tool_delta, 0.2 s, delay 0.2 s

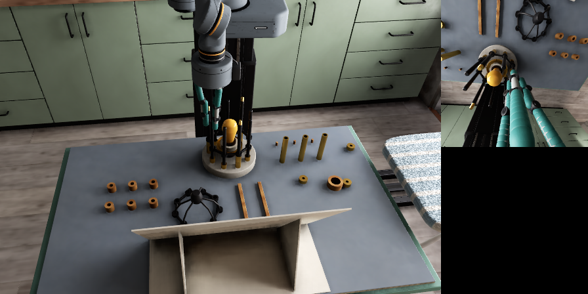R -19 671 808, 0 100 -2, -52 -2 -86, 19. Base. Camera 863, 0 69 72, 100 -1 0

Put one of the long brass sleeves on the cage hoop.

R523485440500500500511
